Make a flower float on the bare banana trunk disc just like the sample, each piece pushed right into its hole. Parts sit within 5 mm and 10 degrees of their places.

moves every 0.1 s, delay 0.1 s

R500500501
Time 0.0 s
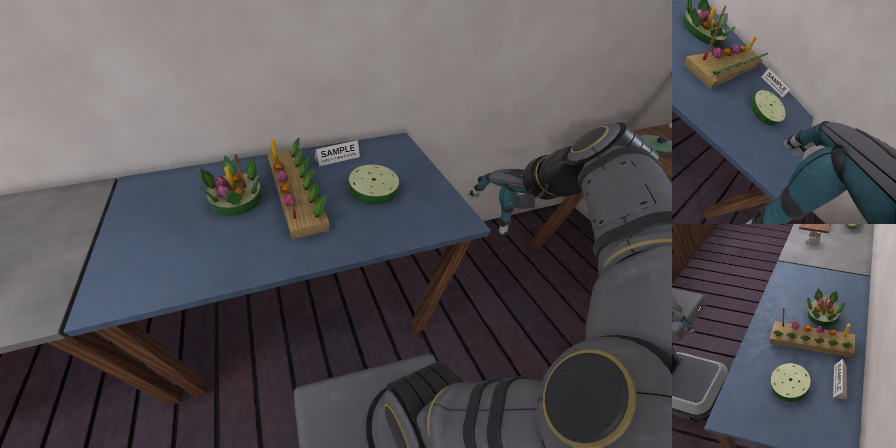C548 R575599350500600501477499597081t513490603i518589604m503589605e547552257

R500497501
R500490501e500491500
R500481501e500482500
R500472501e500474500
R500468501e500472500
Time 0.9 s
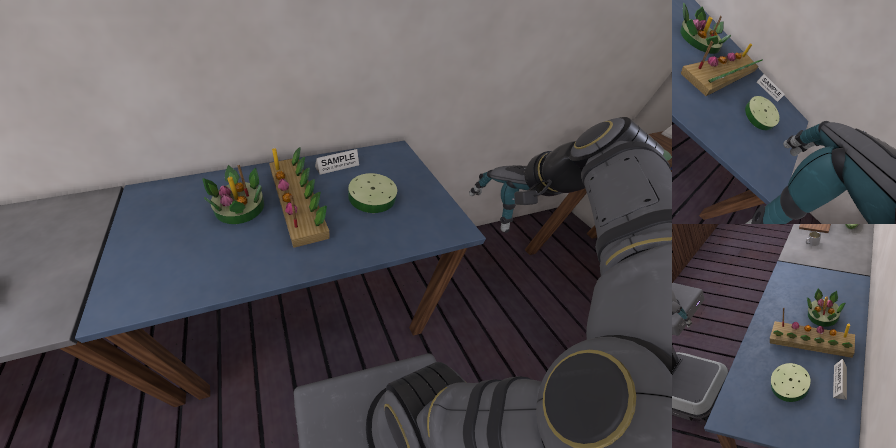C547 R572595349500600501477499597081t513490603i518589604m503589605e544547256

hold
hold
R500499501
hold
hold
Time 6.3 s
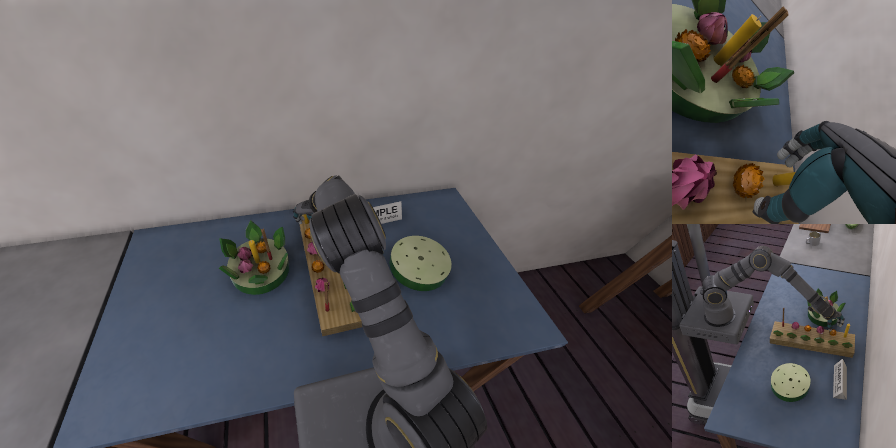C547 R478661402510598518411500545047t513509605i518569606m504569605e503574318

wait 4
R501499501
hold
hold
hold
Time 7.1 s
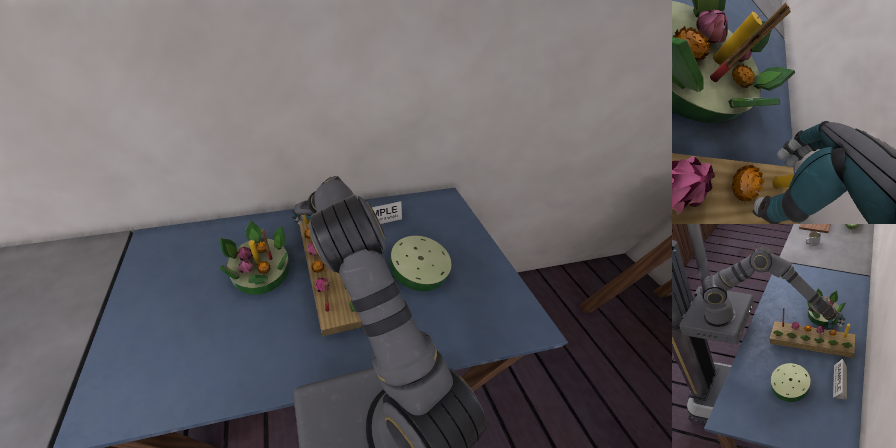C547 R478661402509598519411500545047t513509605i518569606m504569605e503574318

R501502498
R501507496
R500515495501500501500
R500522496
R500523498
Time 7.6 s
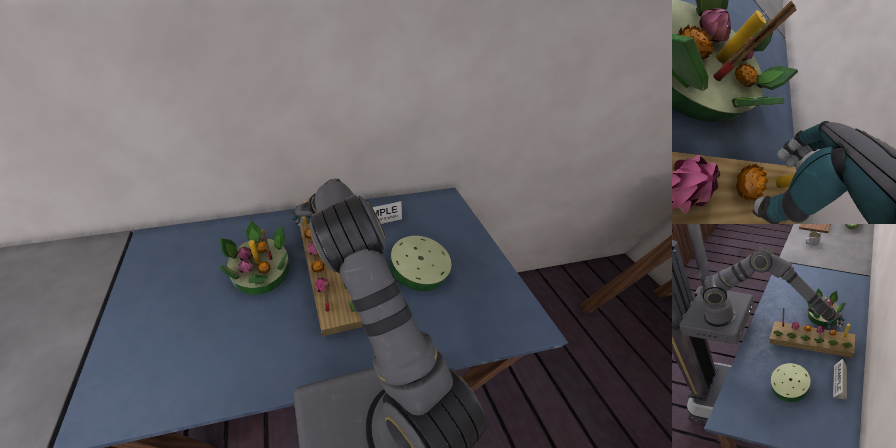C547 R478664401509598519411499545047t513509605i518569606m504569605e503575318

R500519499
R500511500
hold
hold
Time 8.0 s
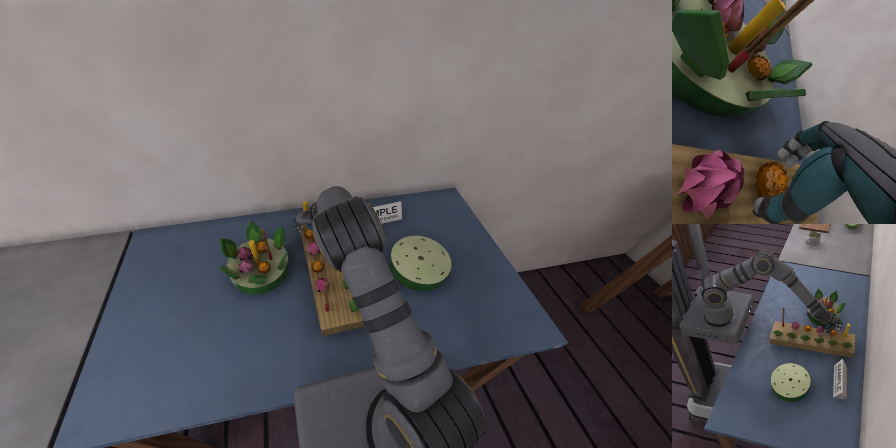C547 R478670401509598520411499545047t513509605i518569606m504569605e504577320

hold
Rt500503500i500498500m500497500
Rt500505500i500496500m500495500
Rt500505500i500495500m500495500
Rt500505500i500495500m500495500
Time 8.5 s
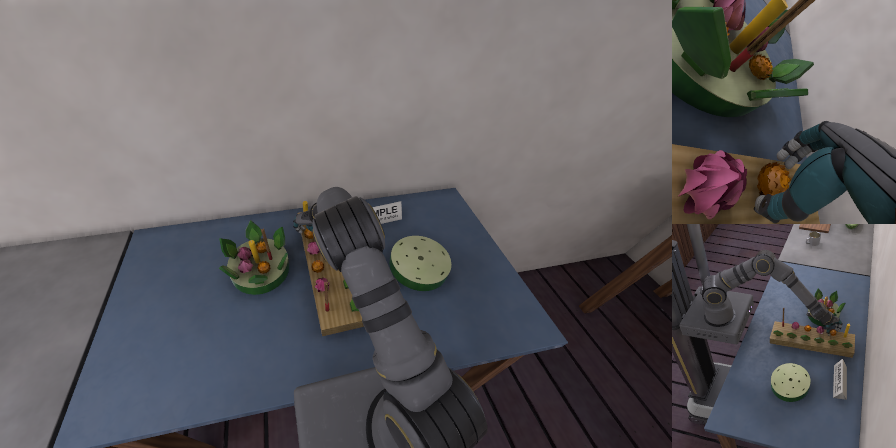C547 R478670401509598520411499545040t513513605i518566606m504565605e504577320

R501500500t500504500i500494500m500495500
Rt500504500i500494500m500495500
Rt500499500i500494500m500495500
Ri500493500m500495500
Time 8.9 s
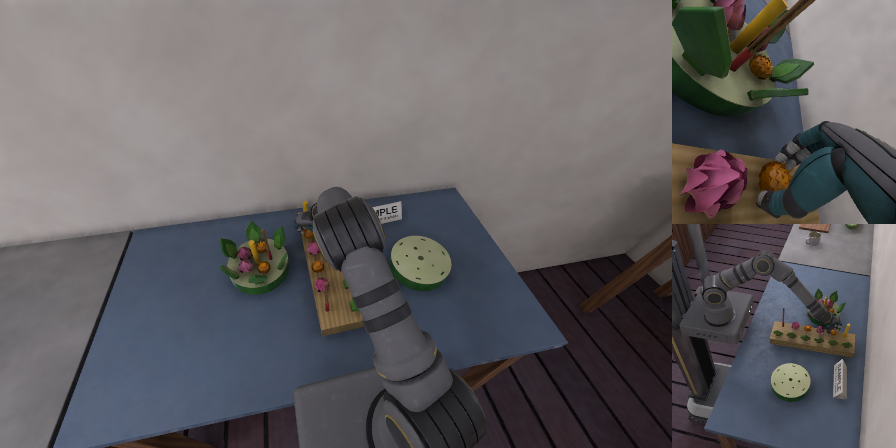C547 R478670401509598520411499545032t513516605i518559606m504560605e504577320

R500499500t500501500i500498500m500499500
R501493500t500508499i500497499
R501484499t501513498i500496498m500500499
R503472500t501514498i500494498m500498499
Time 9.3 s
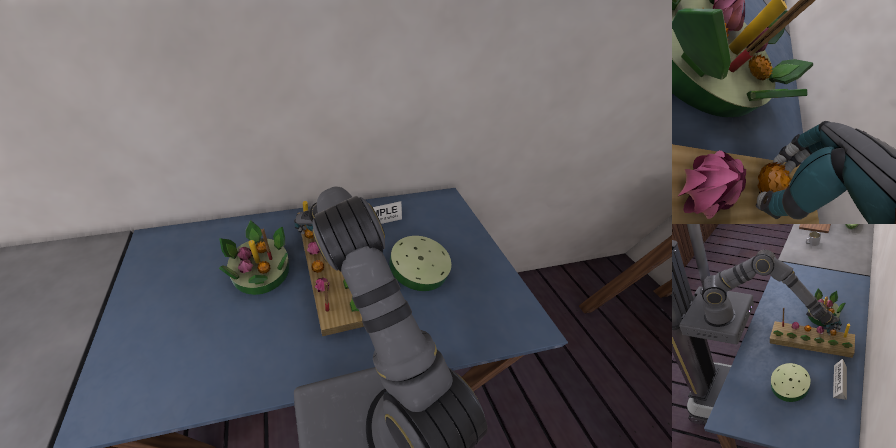C547 R478668401509598520411499545030t513516605i518558606m504559606e504576320

R508462500t501512498m500496499
R523459499i499492498m500495499
R541461497i499491498e514477487
R558471496
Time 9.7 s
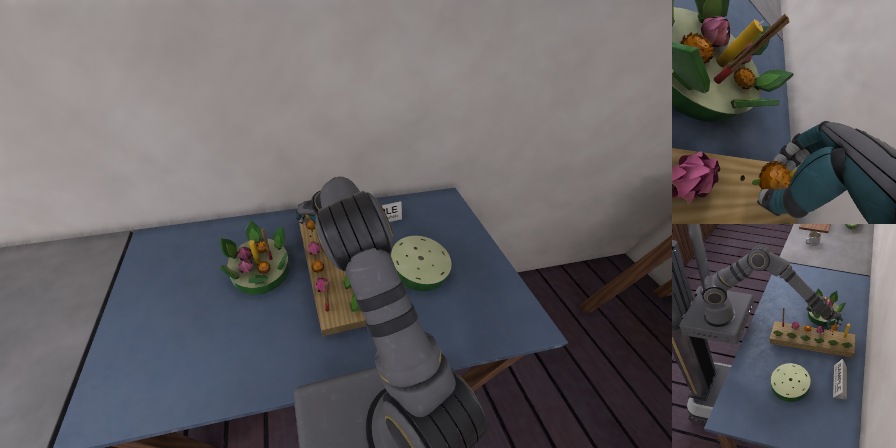C547 R484656400509598520411499545029t513517605i518558605m503559605e507569315

R569482495
R572492493
R573497490
R571498486
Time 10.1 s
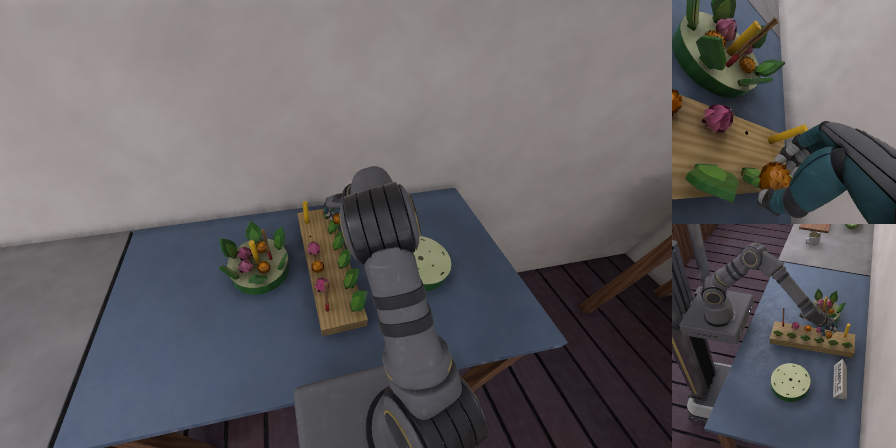C547 R506652398509598520411499545029t513517605i518557605m503559605e515565314

R571497483
R570497480e522494499
R569498477499500499500
R568502474
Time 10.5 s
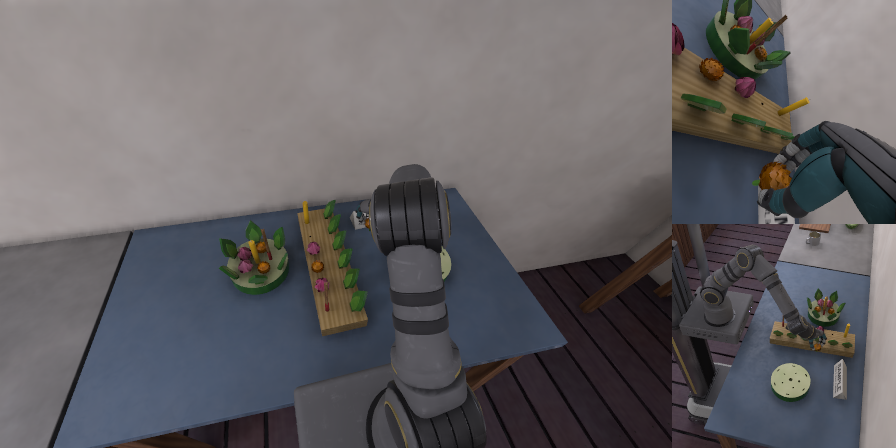C547 R529651392509598520411499545028t513517605i518557605m503559605e523562314

R566508473
R557518475
R544528480
R526530487
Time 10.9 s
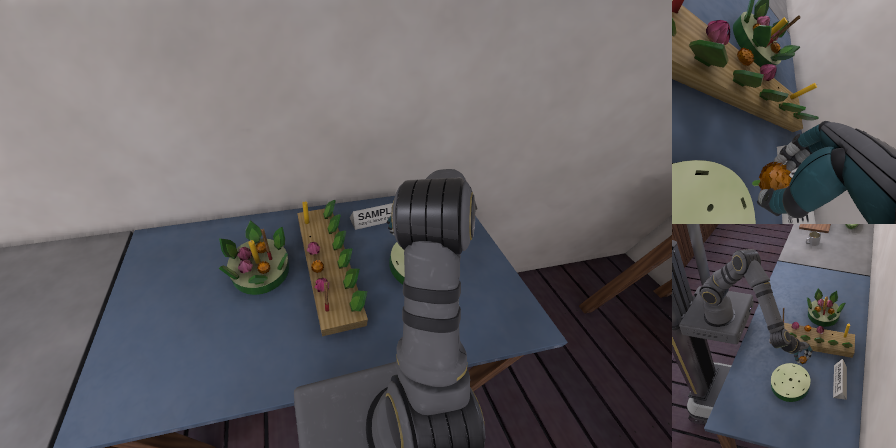C547 R549656384509598519411499545028t513517605i518557605m503559605e530563316

R513525494
R504516498
hold
hold
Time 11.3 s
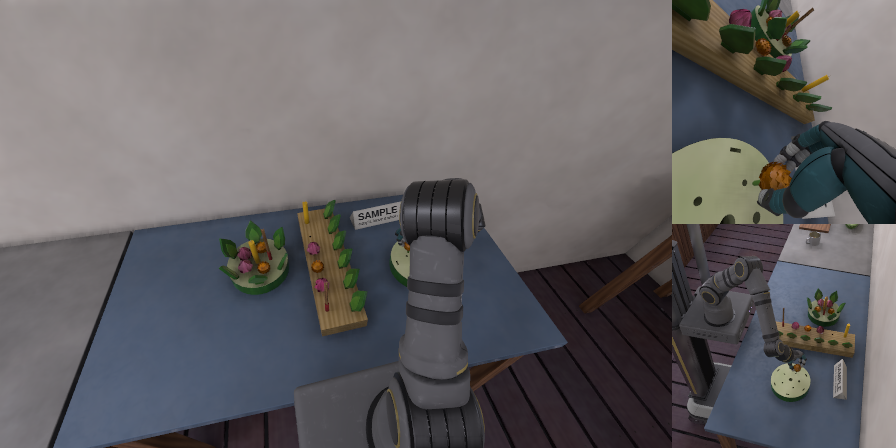C547 R552662382509598519411500545028t513517605i518557605m503559605e532566319

hold
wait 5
R499501500501500501500
R499502498502500501500
R499504497502500502500
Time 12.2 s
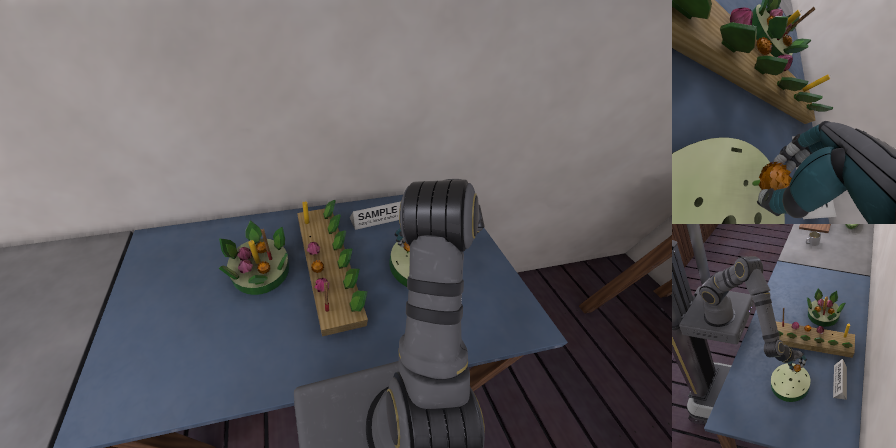C547 R552663382509598520411499545028t513517605i518557605m503559605e532566319

R500504497
R500505498
R500506499
R500506500
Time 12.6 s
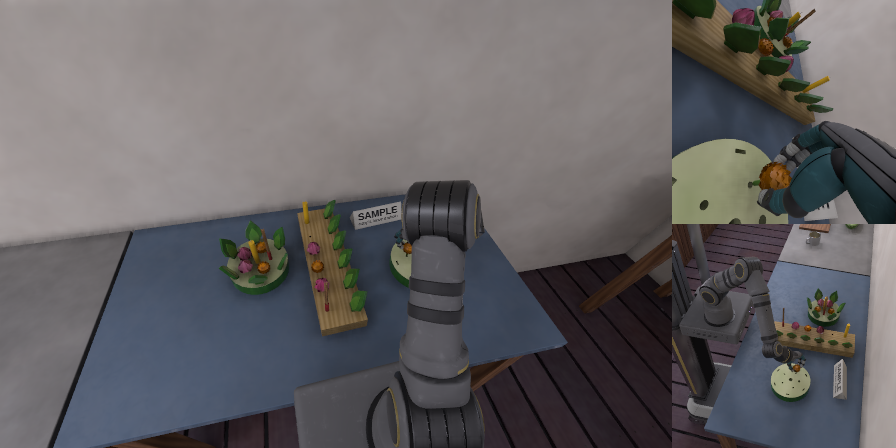C547 R552664381508597521411497545028t513517605i518557605m503559605e533567319

R500506500
R500506499
R500506499
R500506499
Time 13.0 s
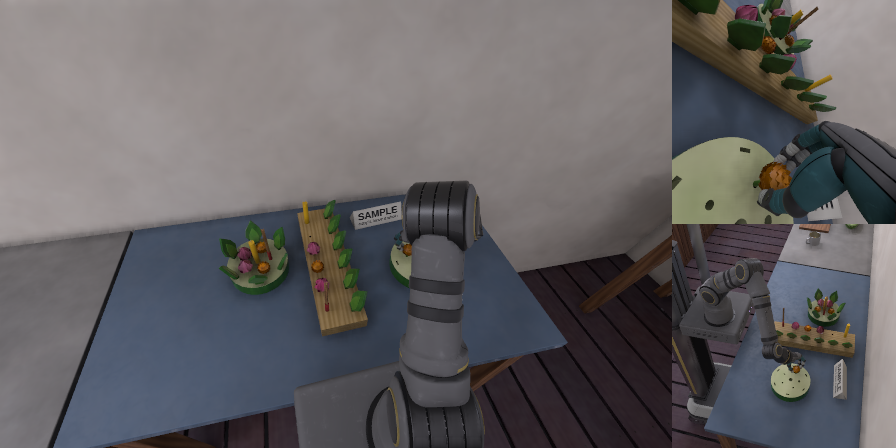C547 R552667381507597521411497545028t513517605i518557605m503559605e533568320

R500506500
R500506500
R499506500
R500506500e497504504
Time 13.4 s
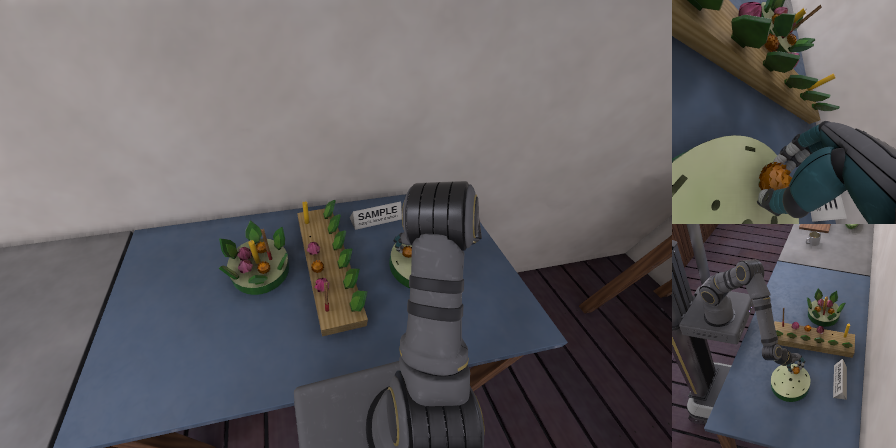C547 R551669381507597521411497545028t513517605i518557605m503558605e534569321

R500506500t500512497i500493498
R501505500
hold
hold
